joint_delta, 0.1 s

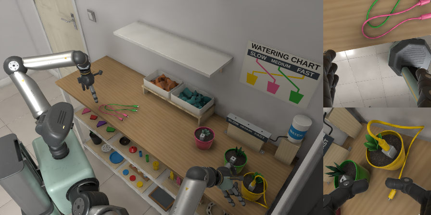R joints 131 72 -112 109 -64 -16 -104, 646 -426 141, 76 -8 -64, -47 -75 -46, 24, tips 0 -22 129, 23 100 131, 0 20 131, -23 102 129. L joints 17 144 -6 120 -73 52 -153, 327 453 168, 0 0 -100, 0 -100 0, 126, tips 0 76 145, 23 -74 147, 0 -74 147, -23 -74 147. Torso joints 506. Base. Camera 86 -764 1107, 38 63 -68, 85 -53 -3

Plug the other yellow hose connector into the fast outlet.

R499478514453469579534499t500500500i500504496m500500500r500500500 B500500500
